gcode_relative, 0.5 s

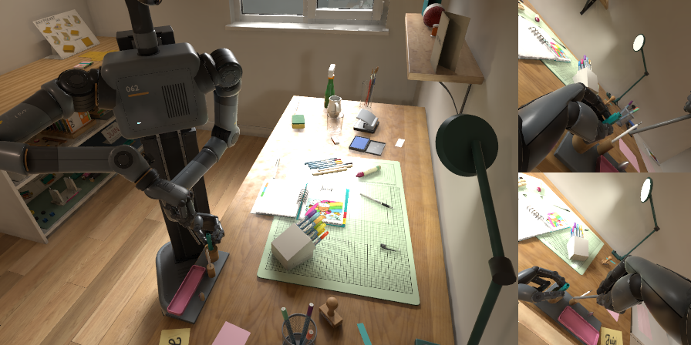R 445 -5 222, 15 4 -99, 50 86 11, 0, tips 17 38 123, 24 51 125, 6 53 125, -13 40 64. L 409 53 85, 100 -10 0, -10 -100 -1, 7, tips 16 -34 124, 25 -58 124, 6 -58 124, -14 -43 56. Base. Camera 1155 16 863, -78 22 -59, 30 95 -5

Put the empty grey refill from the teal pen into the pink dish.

T1 G91 G1 X31.2 Y-27.1 Z-31.2 A11.9 B6.9 C10.3 S0.0
T2 G91 G1 X0.0 Y0.0 Z0.0 A0.0 B0.0 C0.0 S0.0
